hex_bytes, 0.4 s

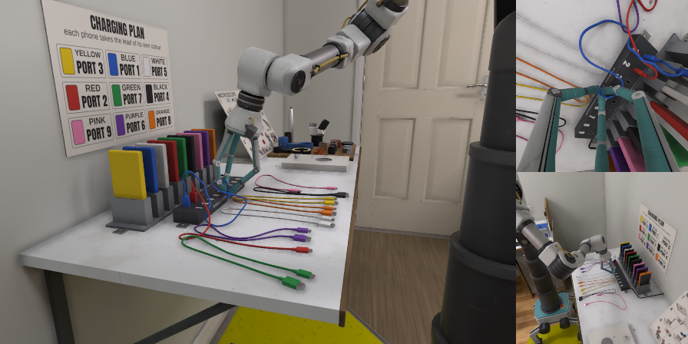R -82 241 781, -30 95 9, -91 -31 29, 2, tips 0 -14 198, 4 1 200, -4 2 200. Base. Camera 286, 0 25 97, 100 2 0

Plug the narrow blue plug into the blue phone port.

8E37E360E7F48756DDD858008357EE7BE7DA7D98427DA7D8800800800
